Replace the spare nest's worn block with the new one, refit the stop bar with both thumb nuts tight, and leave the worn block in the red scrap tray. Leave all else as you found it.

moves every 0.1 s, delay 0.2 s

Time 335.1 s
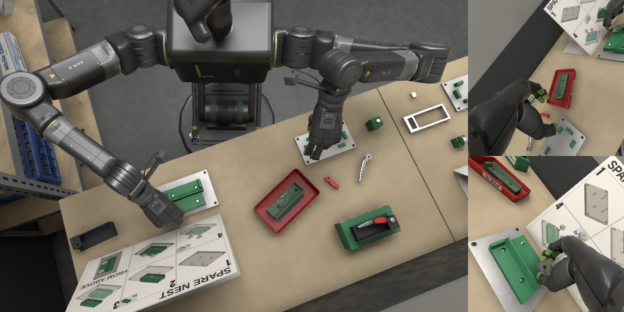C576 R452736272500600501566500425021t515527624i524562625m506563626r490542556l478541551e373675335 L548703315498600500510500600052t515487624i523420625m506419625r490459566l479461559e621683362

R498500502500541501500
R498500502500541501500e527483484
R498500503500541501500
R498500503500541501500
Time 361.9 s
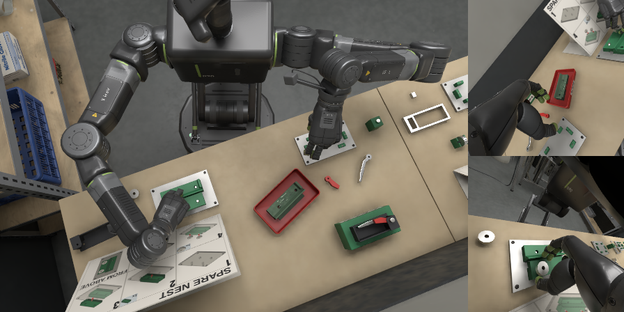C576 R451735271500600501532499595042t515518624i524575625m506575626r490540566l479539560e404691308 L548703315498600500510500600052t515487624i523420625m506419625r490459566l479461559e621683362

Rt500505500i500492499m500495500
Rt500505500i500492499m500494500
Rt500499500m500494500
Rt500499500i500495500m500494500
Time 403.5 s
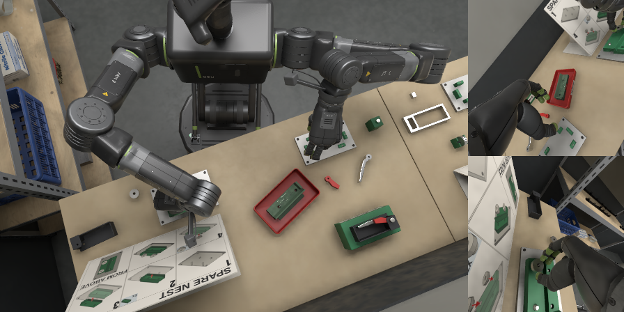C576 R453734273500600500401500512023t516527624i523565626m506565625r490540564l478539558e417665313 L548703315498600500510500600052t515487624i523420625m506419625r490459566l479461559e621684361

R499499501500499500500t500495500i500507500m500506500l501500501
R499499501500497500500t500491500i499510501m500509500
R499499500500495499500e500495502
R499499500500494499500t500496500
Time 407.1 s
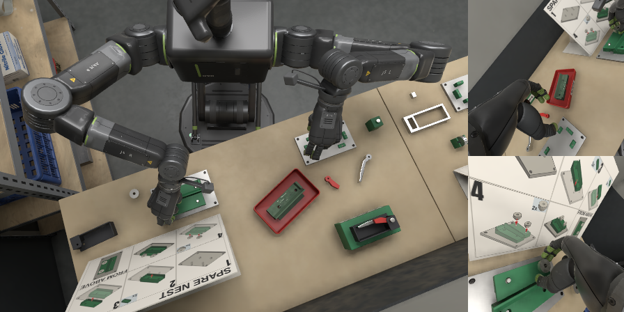C576 R453737272501600500456501410037t517522624i523574626m506574625r490540566l479539560e394662323 L548703315498600500510500600052t515487624i523420625m506419625r490459566l479461559e621683362

Rt497496500
Rt498501500i500496500m500497500
R498500501t498503500i500494500m500495500
R497500500i500494499m500495500
Rt499503500i500493499m500495500
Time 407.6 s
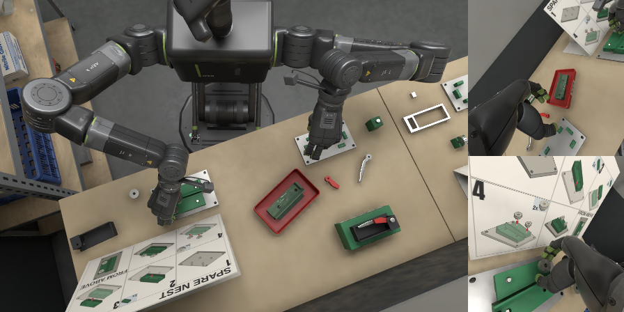C576 R453737273501600501456501410035t517523624i523573626m506573625r490540566l479539560e394663323 L548703315498600500510500600052t515487624i523420625m506419625r490459566l479461559e621683362

Rt500503500i500499500m500495500
Rt500503500m500495500
Rt500504500m500501500
Rt500499500i500499500m500498499
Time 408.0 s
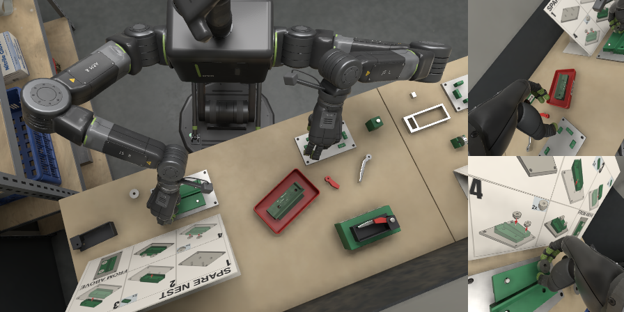C576 R453737272501600501456501410025t515527624i524567626m506567626r490540566l479539560e394663323 L548703315498600500510500600052t515487624i523420625m506419625r490459566l479461559e621683362

Rt501514496i499491498m500490496r500500498l500500499
Rt502527490i498484495m499483493r500500497l500500497
Rt503527490r500500497
Rt502525491i498487496m499486495r500500497l501500497
Rr500500497
Rr500500497l501501498
Rr500500497l500500498
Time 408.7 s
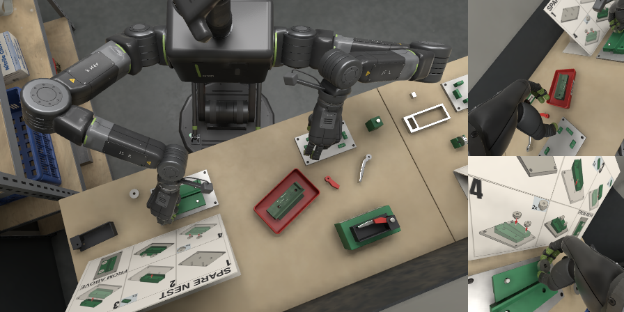C576 R453737272500600501456501410021t515530624i524565625m505566625r490540563l479539557e394663323 L548703315498600500510500600052t515487624i523420625m506419625r490459566l479461559e621683362

R499498501500501500500l500500498
R499498501500504500500r500501497l500500498
R499498501500507500500l500501498
R499498502500512500500t502526490m501485494e512495496
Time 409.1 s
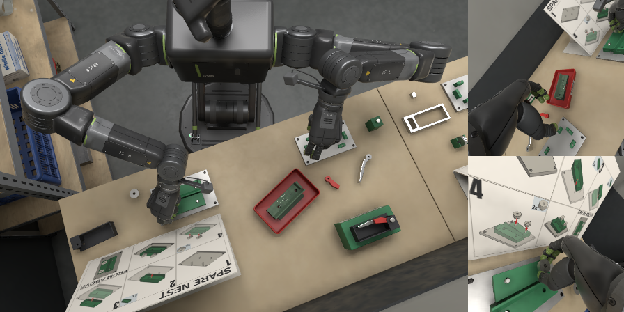C576 R453737272500600501456501410021t515530624i524565625m505566625r490540559l479540554e394663323 L548703315498600500510500600052t515487624i523420625m506419625r490459566l479461559e621683362

R499498502500515500500t504530488i498485495m500484493r500501499l500501499
R499498502500517500500t505533485i497483493m500482491l500501499
R498498501500518500500t506534484i497482493m499481491r500501499
R498498501500518500500r499501499
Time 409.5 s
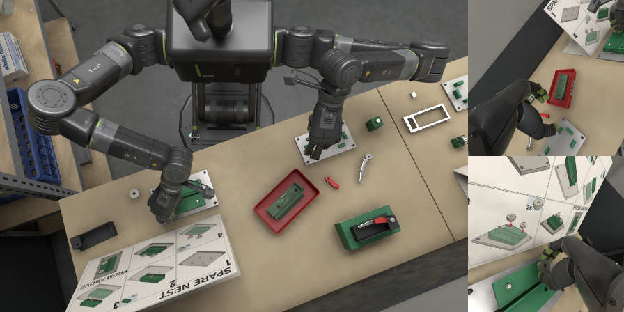C576 R453737272500600500444501417020t513530624i524565625m506566626r490541557l479541552e398661322 L548703315498600500510500600052t515487624i523420625m506419625r490459566l479461559e621683362

R498498502500518500500t509533485
R497498502500515500500t511533485m500481491
R497498502500511500500
R497498502500507500500t514533484
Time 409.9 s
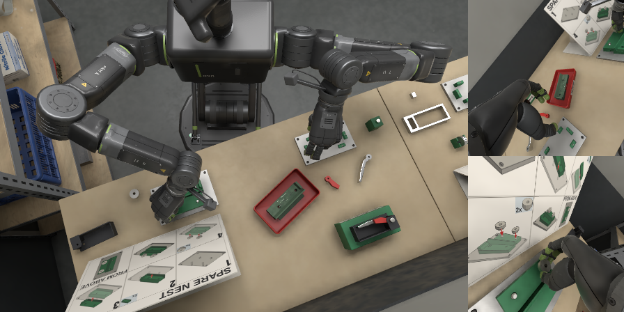C576 R453737272501600500426501433018t509532623i526564625m505566625r490542556l478541551e403662319 L548703315498600500510500600052t515487624i523420625m506419625r490459566l479461559e621683362

hold
Ri495481493m501484492
hold
hold
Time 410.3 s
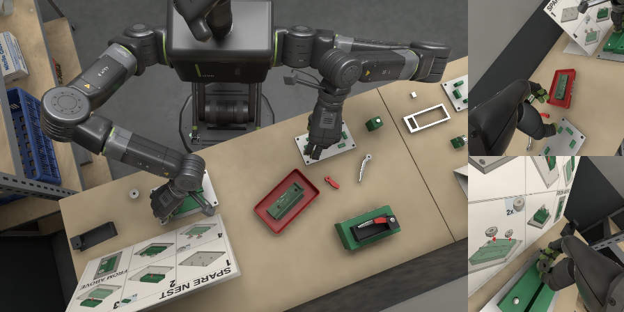C576 R453737272501600500419501441018t511531623i525565625m505563624r489542556l478541551e405662318 L548703315498600500510500600052t515487624i523420625m506419625r490459566l479461559e621683362

R500498500500506500500t513534484m499484493e508497499
R500498500500513500500
R500498500500516500500
R499498501500516500500t515535483
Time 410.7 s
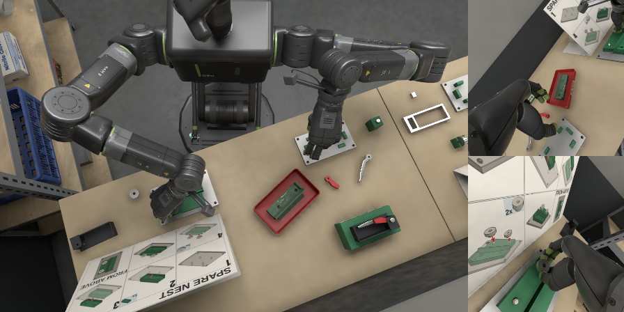C576 R453737272501600500418501443018t511531623i523565625m506563624r489542556l478541551e406662318 L548703315498600500510500600052t515487624i523420625m506419625r490459566l479461559e621683362

R499498501500511500500
hold
Rt518535483
hold
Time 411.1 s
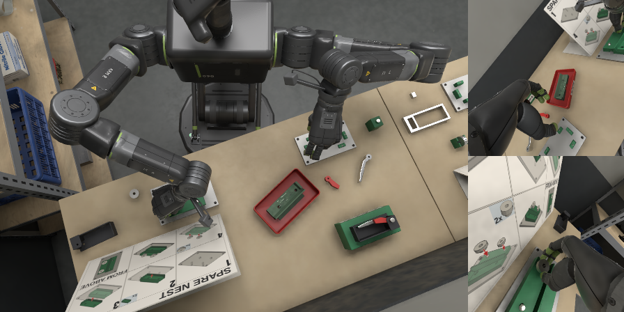C576 R453737272500600500408500460017t509532623i524565625m505563625r489542556l478541551e410662316 L548703315498600500510500600052t515487624i523420625m506419625r490459566l479461559e621683362

hold
R500498499500507500500
R500498499500513500500t519535482i497479492m500487493
R500498499500517500500
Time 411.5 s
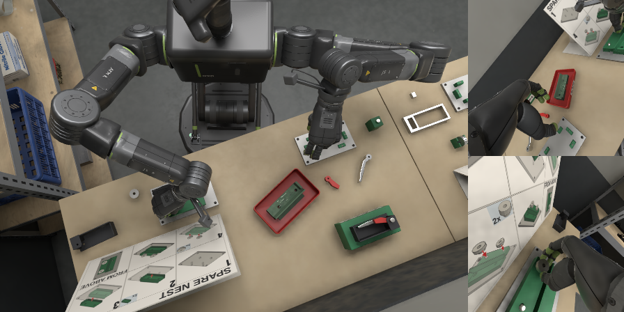C576 R453737272500600500407500463017t509531623i524565625m505561624r489542556l478541551e410662316 L548703315498600500510500600052t515487624i523420625m506419625r490459566l479461559e621683362

R500498499500516499500
R500498499500511499500t520535482i495478491m500489495
hold
hold
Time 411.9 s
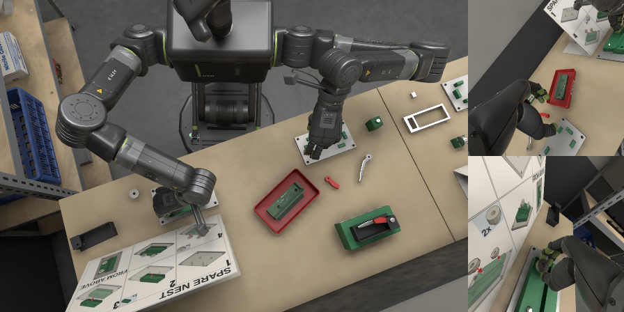C576 R453737272500600500402500480015t509532623i526565625m505560623r489542556l478541551e413663314 L548703315498600500510500600052t515487624i523420625m506419625r490459566l479461559e621683362

R499498498499502500500i493477490
hold
hold
R500498498t512518494i498487496m500496498
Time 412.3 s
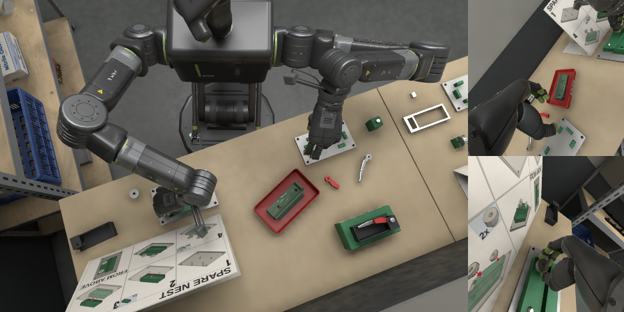C576 R453737272500600500402500482015t509532623i526565625m505560623r489542556l478541551e414664314 L548703315498600500510500600052t515487624i523420625m506419625r490459566l479461559e621683362

R500498497t498500500i503498500m500503501
Rt497499500i503500500m500504501
R500498497500500499500t498498500i502501500m500504501
Ri501501499m500503500
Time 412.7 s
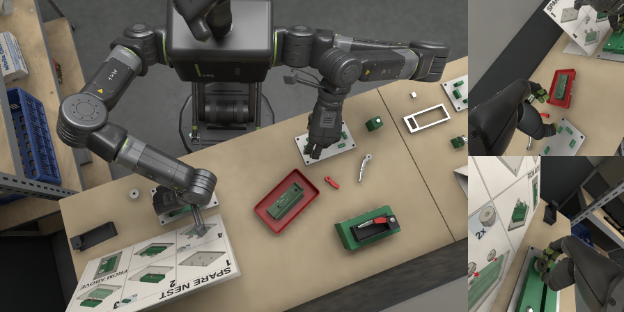C576 R452737272500600500401500483017t508531623i525567626m505560623r489542556l478541551e414664314 L548703315498600500510500600052t515487624i523420625m506419625r490459566l479461559e621683362

Rt501498499i501502499m500503500
Rt504490501i500508500m500510501r500500503l500500502
Rt507484501i498511500m501517501r500499504l500499503
Rt507488501i498507500m501513501r501497504l501498506
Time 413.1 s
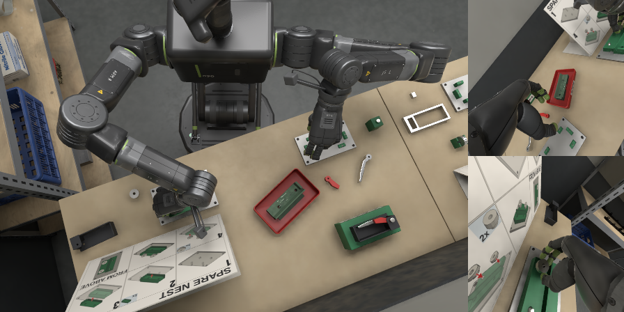C576 R453737272500600500402500483023t508528622i527569625m505564624r489542556l478541551e414664314 L548703315498600500510500600052t515487624i523420625m506419625r490459566l479461559e621683362

Rt504496501m501505501r500499505
Ri499499501m500499501r500499505l500500503
R498499502r500500504l500500502
Ri499499500m500499500l500500502
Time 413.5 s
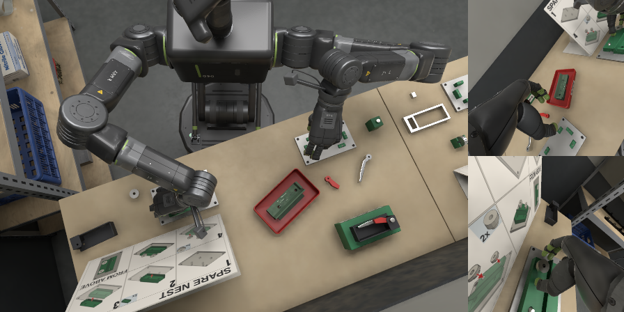C576 R453737272500600500402500483047t515516624i525577625m506578625r490540562l479539557e413664314 L548703315498600500510500600052t515487624i523420625m506419625r490459566l479461559e621683362

hold
Rr500500501
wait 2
R499496501500498500500
R499492501500495500500
R499488502500491500500e496490507
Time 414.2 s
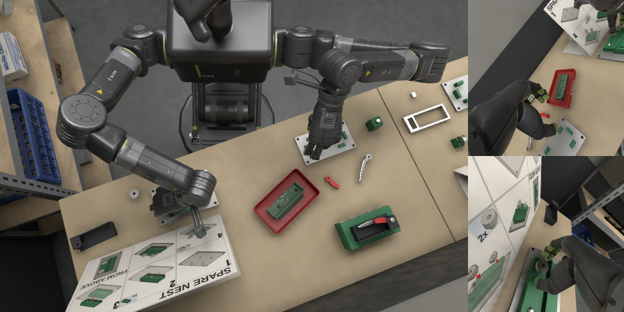C576 R452737272500600500402500482045t515517625i524576625m506577625r490540566l478540559e413664314 L548703315498600500510500600052t515487624i523420625m506419625r490459566l479461559e621683362

R499486503500488500500
R497489503500485500500
R495494503500482500500
R494498503500481500500
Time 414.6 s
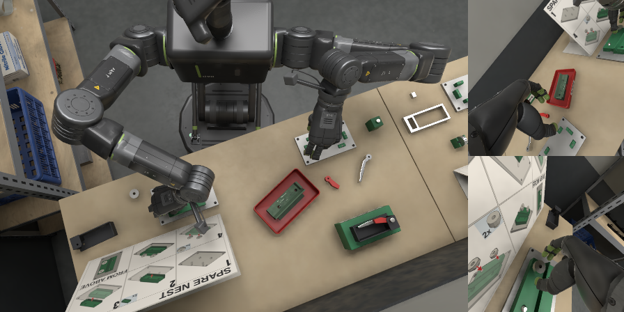C576 R452733272500600500404500472045t515517625i524576625m506577625r490540566l478540559e411661317 L548703315498600500510500600052t515487624i523420625m506419625r490459566l479461559e621684362

R494499502500481500500
R495498502500481499500
R495498503500481499500
R494498503499481500500e480498511
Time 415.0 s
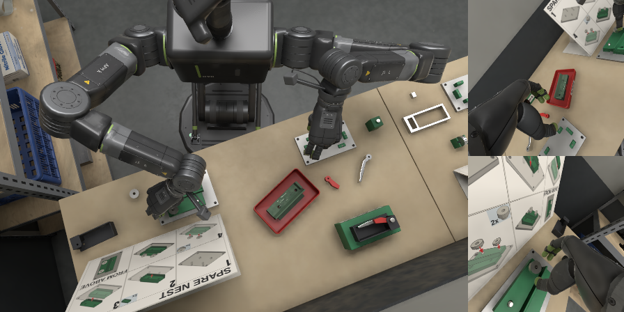C576 R451732273500600501415500448045t515517625i524576625m506577625r490540566l478540559e405659320 L548703315498600500510500600052t515487624i523420625m506419625r490459566l479461559e621684362

R493499503499481500500
R493499503500481500500
R494499503500481500500
R494497503500481500500
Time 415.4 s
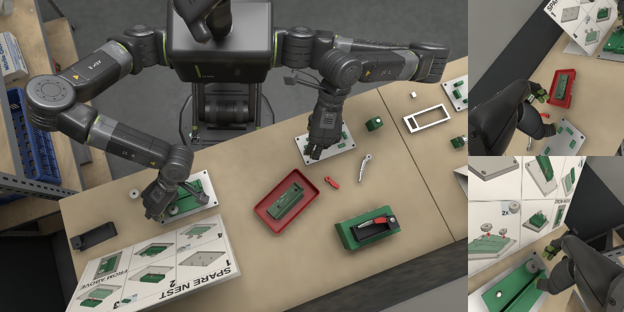C576 R448731274500600500434500425045t515517625i524576625m506577625r490540566l478540559e394660325 L548703315498600500510500600052t515487624i523420625m506419625r490459566l479461559e621683362

R494497504500481500500e478503514
R494497503500481499500
R494498503500481499500
R494499503500481500500
